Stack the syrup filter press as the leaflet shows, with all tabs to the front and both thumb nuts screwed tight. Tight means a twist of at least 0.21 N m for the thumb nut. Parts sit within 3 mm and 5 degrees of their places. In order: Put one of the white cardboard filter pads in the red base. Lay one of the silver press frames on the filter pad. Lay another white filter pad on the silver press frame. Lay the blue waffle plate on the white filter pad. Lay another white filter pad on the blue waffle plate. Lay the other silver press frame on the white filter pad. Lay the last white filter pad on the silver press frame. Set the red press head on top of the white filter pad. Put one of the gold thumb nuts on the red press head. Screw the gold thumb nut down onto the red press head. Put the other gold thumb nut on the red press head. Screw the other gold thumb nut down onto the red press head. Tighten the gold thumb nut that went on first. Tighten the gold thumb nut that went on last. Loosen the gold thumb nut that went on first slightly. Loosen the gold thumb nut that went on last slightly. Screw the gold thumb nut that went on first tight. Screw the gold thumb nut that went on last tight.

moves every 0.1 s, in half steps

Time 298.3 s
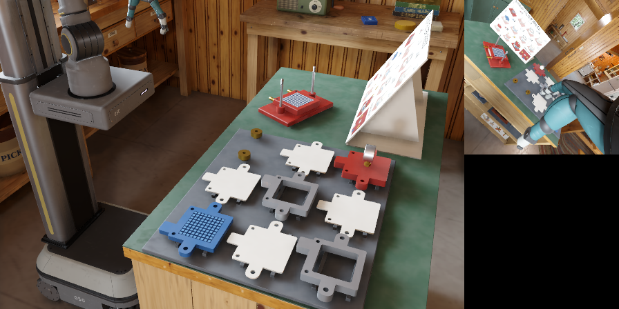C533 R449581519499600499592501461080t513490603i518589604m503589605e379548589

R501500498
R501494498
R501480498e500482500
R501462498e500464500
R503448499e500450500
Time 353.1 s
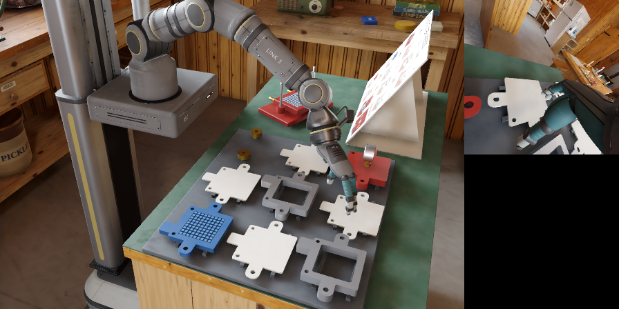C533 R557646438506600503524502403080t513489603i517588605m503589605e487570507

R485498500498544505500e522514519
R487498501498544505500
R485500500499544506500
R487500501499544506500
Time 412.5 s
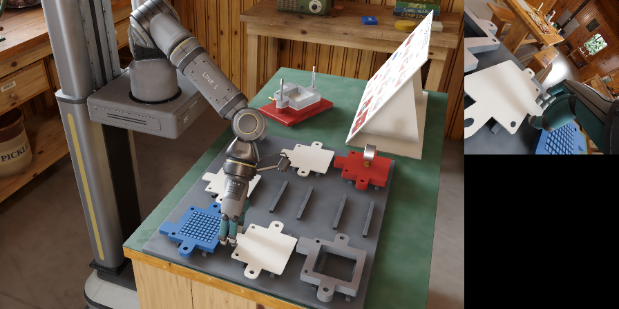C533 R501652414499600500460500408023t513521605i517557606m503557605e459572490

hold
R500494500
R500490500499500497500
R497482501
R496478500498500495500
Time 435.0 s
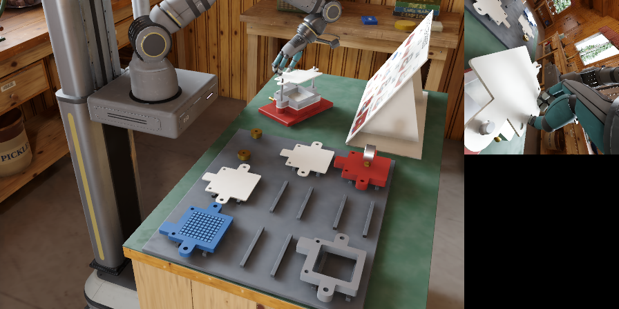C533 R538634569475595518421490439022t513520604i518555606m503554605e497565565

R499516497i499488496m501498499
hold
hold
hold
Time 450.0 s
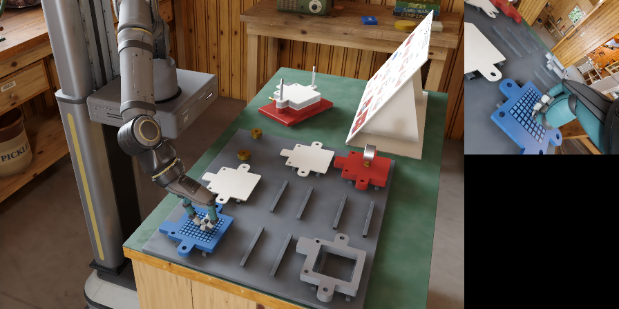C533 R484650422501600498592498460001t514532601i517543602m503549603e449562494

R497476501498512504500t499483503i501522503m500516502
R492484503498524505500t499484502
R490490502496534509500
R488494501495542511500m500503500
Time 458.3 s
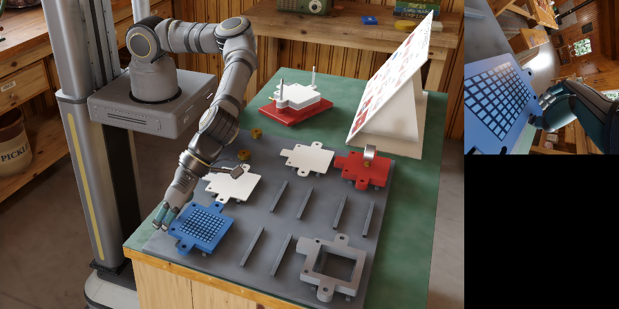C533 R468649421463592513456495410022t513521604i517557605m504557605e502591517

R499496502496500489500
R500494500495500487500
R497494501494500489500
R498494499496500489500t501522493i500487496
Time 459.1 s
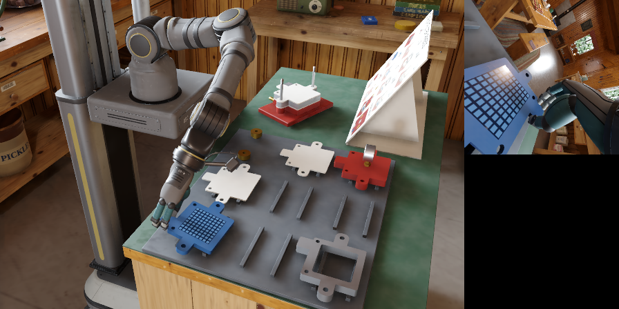C533 R468648421472596509455496411022t513522604i518556605m503556605e501586518

hold
Ri499483494
hold
hold
R502500501502500505500
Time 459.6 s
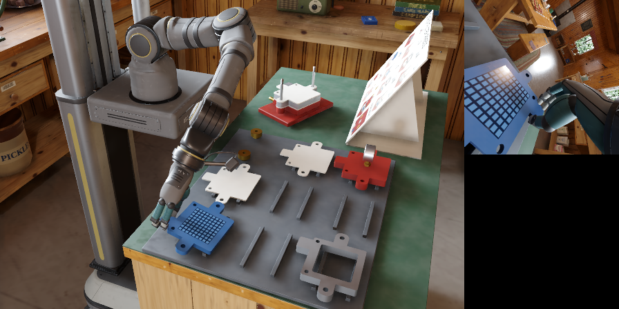C533 R468648421473596509455496411022t513522604i518556605m503556605e501585518

R502502501502500510500
R504504502504500515500
R504504500505498518500
R504504500506498520500
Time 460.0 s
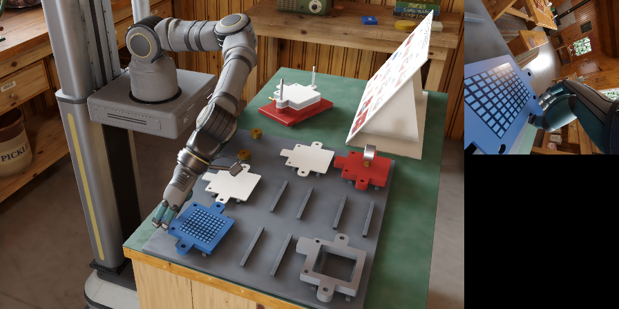C533 R468649421466593511456495411022t513522604i518556605m503556605e502589518

R503506499506498522500
R503508499506500522500
R502508501506500522500
R503506499506500522500
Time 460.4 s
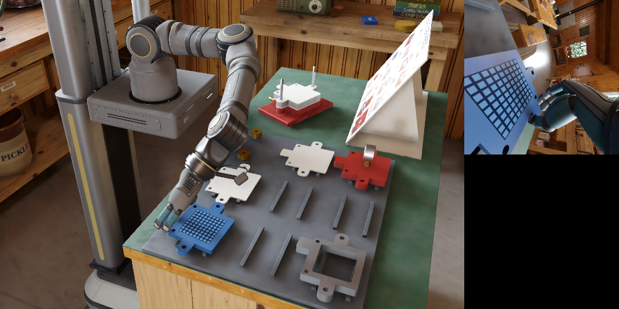C533 R468650421453587515457492410021t513522604i518556605m503555605e503595517

R504508500506498522500
R505508498508498521500t500528489
R504508500506498520500
R503504499505500518500
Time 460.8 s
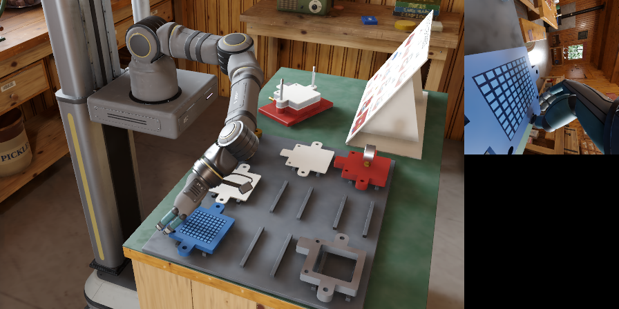C533 R469652421442580517459490409021t513522604i518557605m503555605e502600516

R503504499505500513500
R502502501503500508500e498518495
R500502500
hold
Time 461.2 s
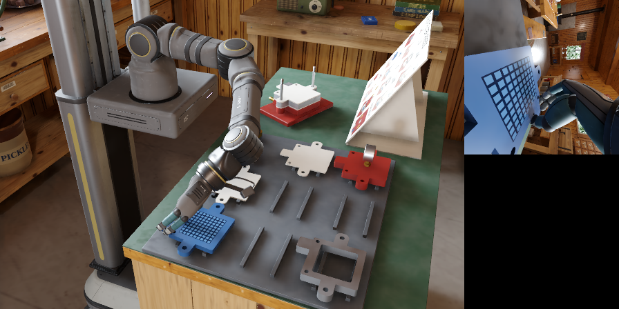C533 R469652421439577519459489409021t513522604i518557605m503555605e502603516

hold
hold
Rt502534484i499477491m501488495
Rt503536482i499476489m501487494
Rt503537481i500474489m501485494
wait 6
R498498499
hold
hold
R500496500499500497500
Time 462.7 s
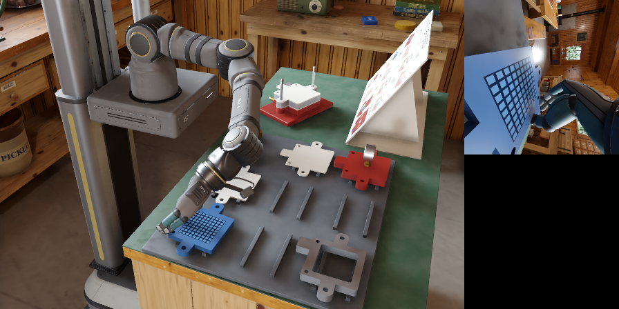C533 R469652421438577519459489409020t512523604i515557605m503555605e502603516

R499494502499500493500
R497492501496500489500
R497492501495500487500
R498492499494500484500t502537481i502473488
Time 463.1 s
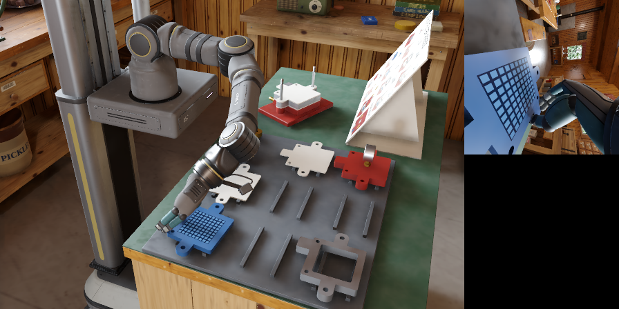C533 R469651421442580517459490409020t512523604i514557605m503555605e503601517

R498490499494500484500
R498490499494500484500
R497490501496500485500i499474489
R497492501496500485500
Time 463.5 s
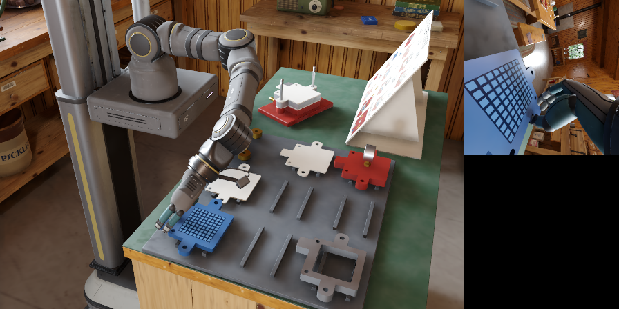C533 R468650421450585514458490410020t511522604i519556605m504555605e503597518

R497492501497500488500
Rt504538481i498476489
R500496500
hold
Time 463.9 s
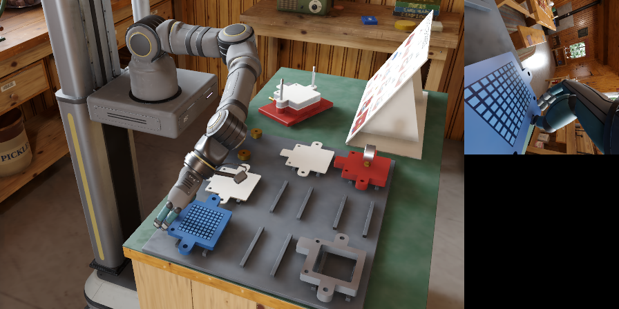C533 R468649421454588513458491410020t510523604i516556605m504556606e503595518

Rt508533482i502478490m500485494
Rt508518490i502485494
Rt504487507i503510505m500503503
Rt503492506i501506504m500499502
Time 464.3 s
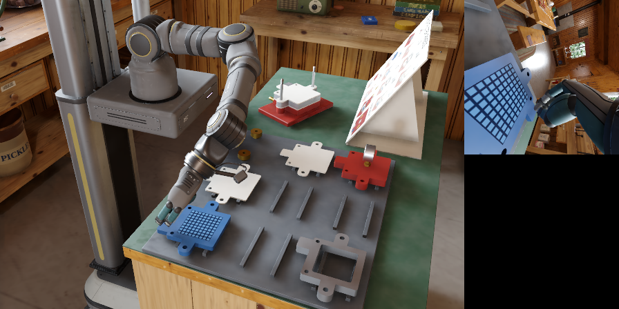C533 R468649421454588513457491410000t510541599i517543602m503546603e503595518

Rt503494505i501503503
R500500500t501500502i500498501m500496501
Rt500503501i500496500m500496500
Rt500499501i500503501m500496499
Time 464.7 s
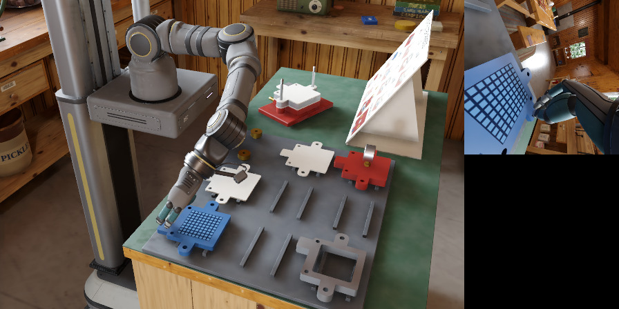C533 R468649421454588513457491410000t512535605i518546606m504544605e503595518

Rt500484503i500518503m501490489
Rt500472502i498529502m501488472
Rt501459498i496535498m502493464
Ri496527496m501501471
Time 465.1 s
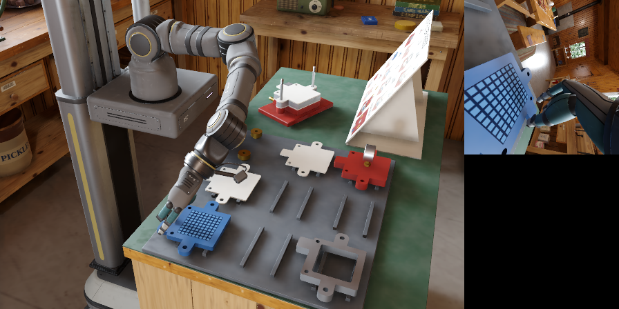C533 R468649421454588513457491410027t512512607i516572608m505531580e503595518

Rt501478496i497517496
hold
Rt500495499m500501497
Rt499505501i499498501m500501497
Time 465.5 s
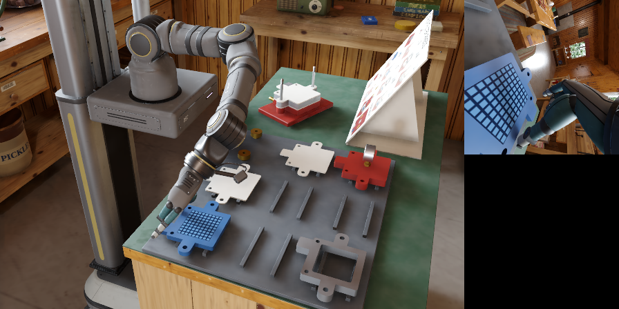C533 R468649421454588513457491410059t513490604i513589604m505535565e503595518

R500500500498500495500t499512501i499492501m500501498
R497498501497498488500t500513501i500489501
R495496502494496478500i500488500
R493496501493496471500t500507500i500488500
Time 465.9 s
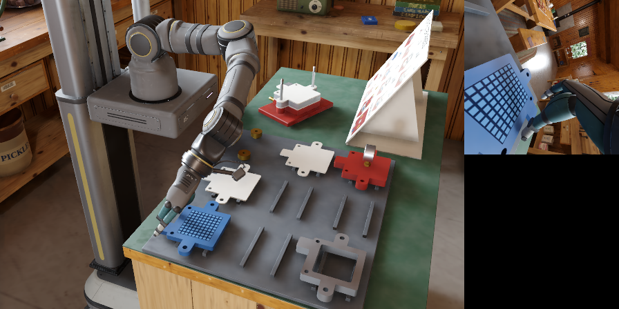C533 R468649421460591511458492410043t513501606i513578605m505536562e503592518

R493496501492494464500i500488500
R491496500491494461500t500502498i500494500
R489496500492494459500t500506499i500495500
R488496501492494459500t500502500i500496500
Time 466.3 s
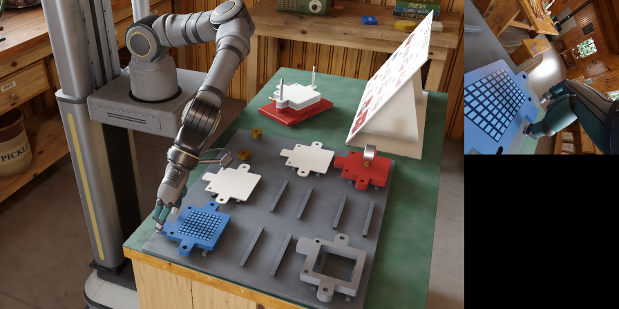C533 R467649421480598505460497409032t513507605i513567605m505536563e499579518

R488496501491494461500t501514499i502483498m500500498e443414481
R490496502491494466500t500502500i500499500m499500500
R493496501493496471500t500502500i500499500m499500500
R496498500494498478500t500499500i499508501m500500501
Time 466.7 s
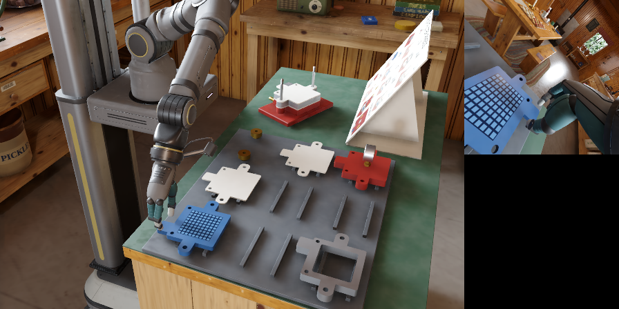C533 R466649421501600500462500407023t513513604i513561605m505536562e489565514

R498498499497498486500
Rt500501500
hold
hold
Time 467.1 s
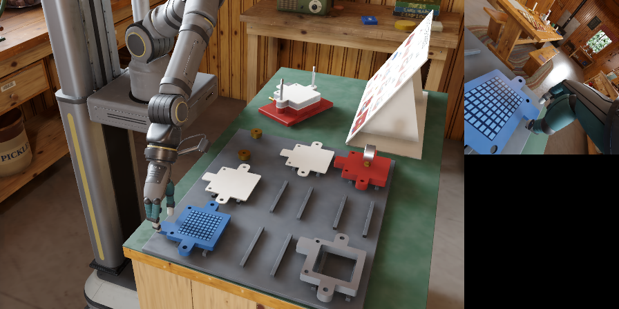C533 R466648421507600498463501407024t513514604i513565605m505536562e484561513

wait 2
R500504500
R500510500
R502518501
R502520501
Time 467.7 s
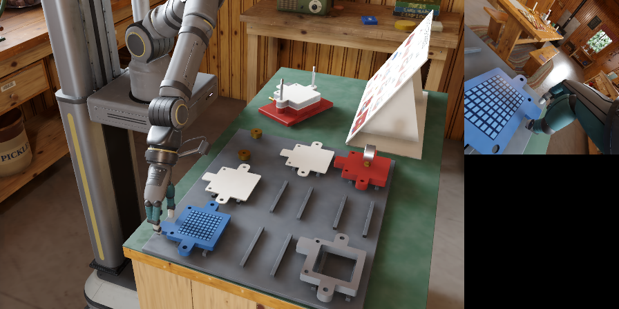C533 R466650421508600498463501407024t513514604i513565605m505536562e484561512

R502518501
R502516501
hold
hold
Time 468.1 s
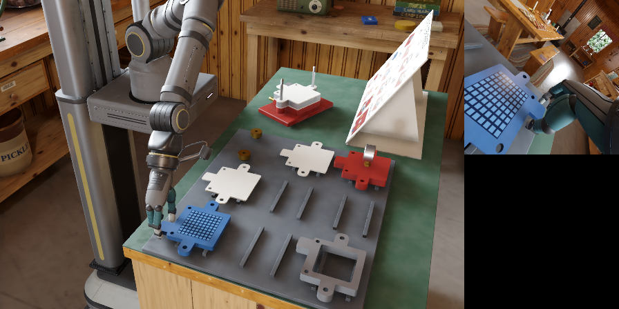C533 R466653421507600498463501407024t513514604i513565605m505536562e484562511

hold
hold
R499502497
R499504497
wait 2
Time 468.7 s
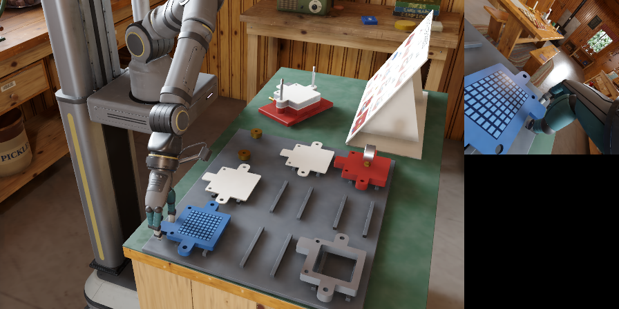C533 R466653421508600499463501407024t513514604i513565605m505536562e483562510

hold
Rt500503500i500497500
Rt500505500i500495500
Rt500505500i500495500
Rt500505500i500495500
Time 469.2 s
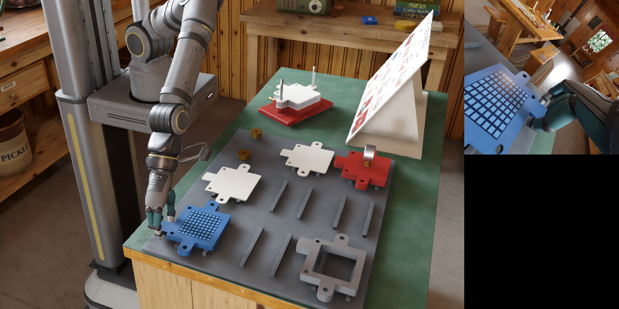C533 R466653421507600498463501407018t513518605i513561606m505536562e483562510

Rt500504500i500495500
Rt500504500i500494500
Rt500504500i500499500
Rt500504499i500494499
R500500500t501512497i502486496m500500498
Rt501520493i503479492m500500497
Rt501521493i503478492
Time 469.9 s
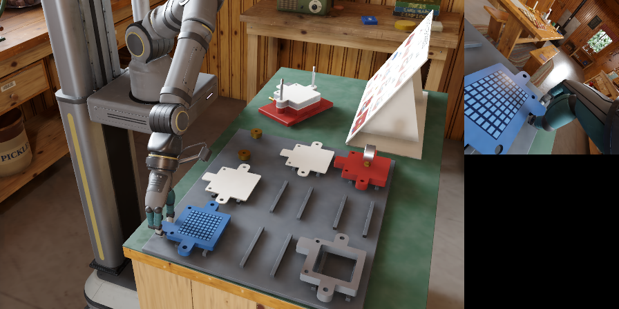C533 R466654421507600498463501407012t513521604i513556605m505537560e483562510

Rt501522493i503478492m500500497
Rm500500497
Rt502522493
Rm500500497
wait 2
R500496500m500500498
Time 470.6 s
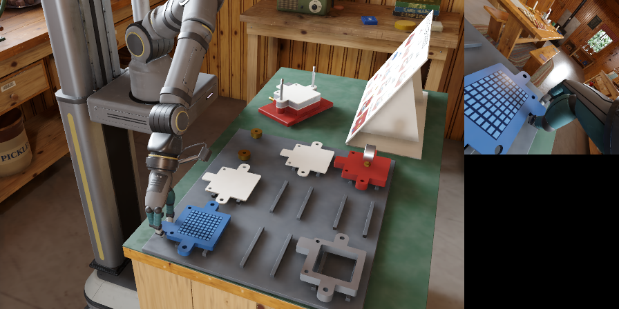C533 R466654421507600498463501407012t513521604i513556605m505537555e483562510

R500492500
R501484498
R503478499m500501498
R505468498
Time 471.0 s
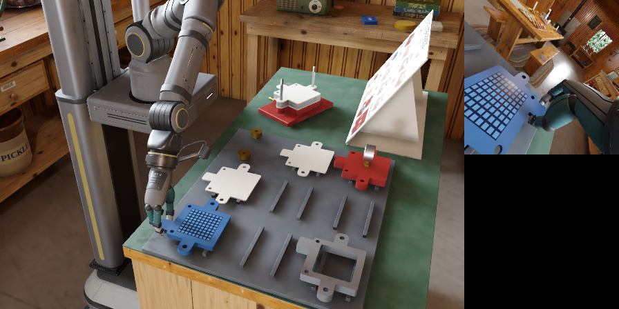C533 R466652421508600498463501407012t513521604i513556605m505537554e484562511

R505460498
R511456496
R513456495
R516458494
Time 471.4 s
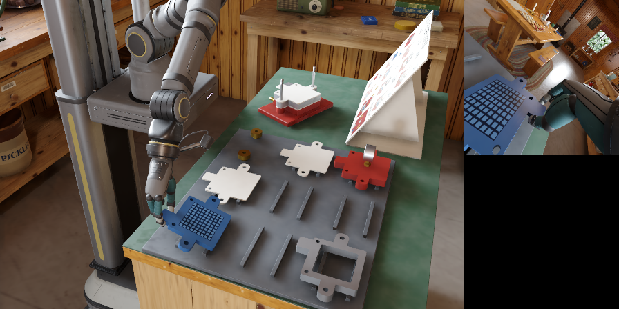C533 R467645420507600498463501407013t513521604i513556605m505538552e486561514

R516462494
R518466495
R518472495
R515478496
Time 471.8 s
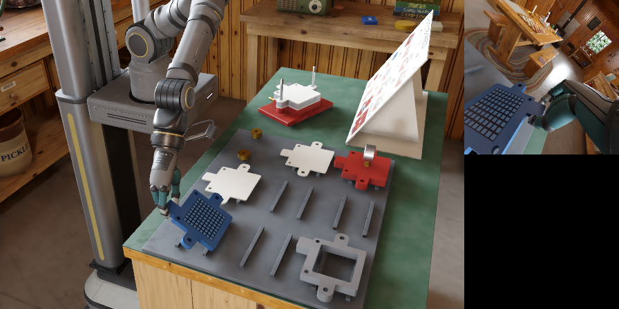C533 R470640420507600499463501407013t513521604i513556605m505538552e488561517

R511484496
hold
hold
hold
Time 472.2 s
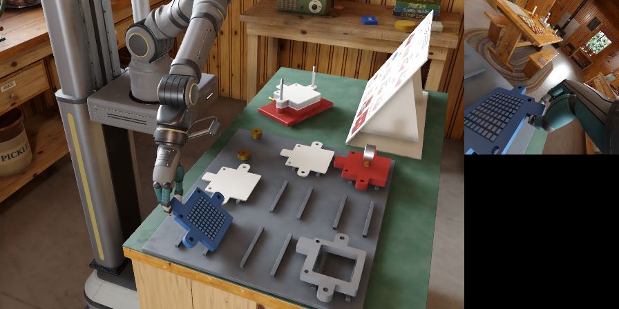C533 R471637419507600499463501407013t513521604i513556605m505538552e488562517

hold
R505492498
R511486496
R518480493
R523476493
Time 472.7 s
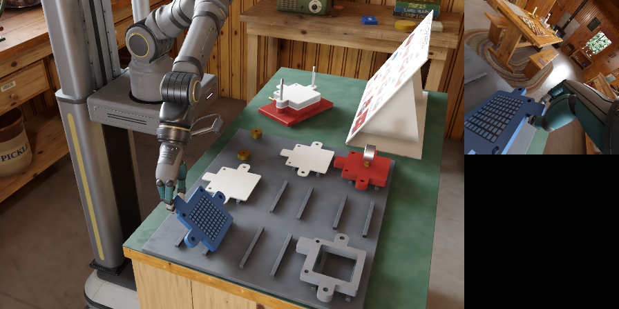C533 R473635418507600499463501407013t513521604i513556605m505538552e489562518

R528474491
R533474490
R535476489
R536476487
